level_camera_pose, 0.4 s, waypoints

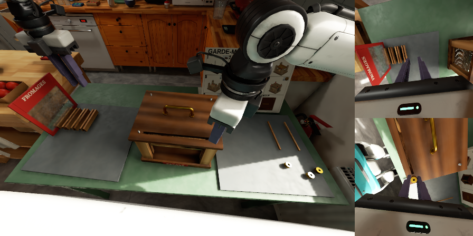R 108 323 186, -1 100 0, 52 0 86, 21. L -365 308 401, 0 100 0, 99 0 -11, 27. Base. Head 6 53. Camera 544, 0 80 61, 100 0 0
R527581297499600500552500586021 L409577350500600500599500489027 B500500500 E500500

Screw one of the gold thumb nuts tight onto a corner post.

R527582297500600500551500586016
